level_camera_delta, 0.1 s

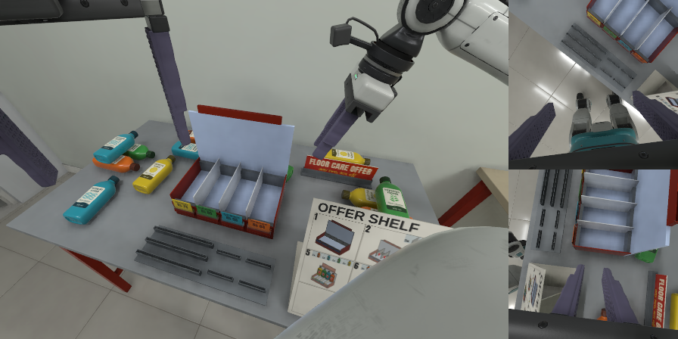R 147 264 355, -30 95 9, 30 0 95, 30. L -151 137 179, 0 100 0, 87 0 50, 128. Base. Head -30 43. Camera 591, 0 68 73, 100 0 0

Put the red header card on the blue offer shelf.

R500501501500500500500 L499501501500500500500 B528500500
